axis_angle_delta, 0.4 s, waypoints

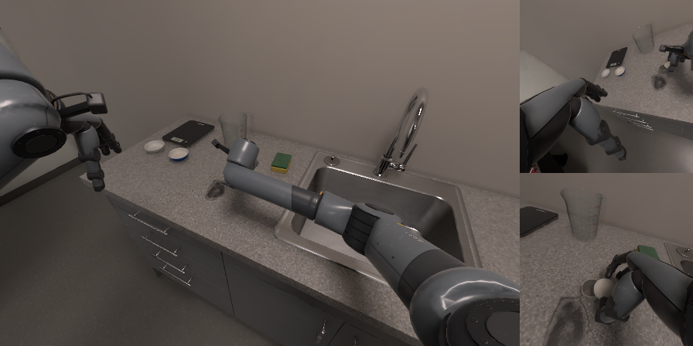R 745 -141 46, 27 34 -90, 67 -74 -8, 23, tips 17 19 108, 26 73 109, 6 44 67, -13 41 60. L 550 153 300, 0 0 -100, -100 0 0, 96, tips 17 13 122, 29 -106 123, 6 -107 125, -18 -107 121. Camera 131 -27 560, 73 -24 -64, -31 -95 0

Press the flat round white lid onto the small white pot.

right position: 0.7 0.7 0.0; gripper: 0.8; thumb: 0.1 0.4 -0.1; index: 0.0 -0.4 -0.1; middle: 0.0 0.0 0.1; ring: 0.0 0.0 0.0
left position: 0.0 0.0 0.0
